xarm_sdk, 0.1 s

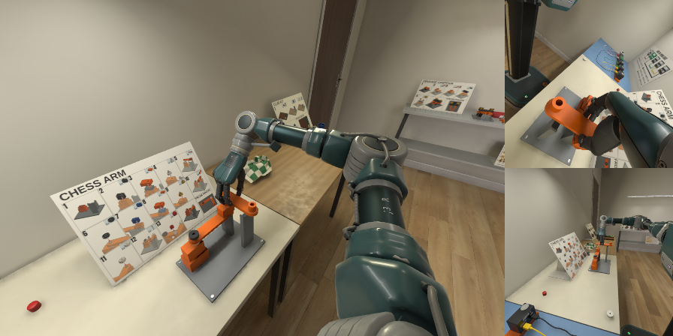R 477 -332 972, 0 0 -100, -13 99 0, 30, tips 15 22 124, 23 67 125, 6 67 125, -10 43 56, -22 42 51. Base. Head -44 33. Camera 117 -67 1366, 60 -58 -54, -70 -72 0
arm.set_servo_cartesian([476.6, -332.1, 972.0, 179.8, 0.1, -172.7])
arm.set_gripper_position(270)
arm.move_thumb(14.8, 21.9, 124.4)
arm.move_index(23.3, 67.3, 125.4)
arm.move_middle(6.0, 67.4, 125.2)
arm.move_ring(-10.1, 42.6, 56.0)
arm.move_little(-21.7, 41.6, 51.1)
base.move(0.0, 0.0, 0.0)
head.move(-44.1, 32.7)

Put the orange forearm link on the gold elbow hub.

arm.set_servo_cartesian([477.7, -331.8, 972.3, 179.8, 0.1, -172.7])
arm.set_gripper_position(136)
arm.move_thumb(16.9, 45.7, 117.6)
arm.move_index(21.8, 54.7, 121.7)
arm.move_middle(6.0, 55.9, 121.2)
arm.move_ring(-10.6, 42.1, 56.5)
arm.move_little(-21.3, 41.5, 51.1)
base.move(0.0, -0.1, 0.0)
head.move(-44.0, 32.7)
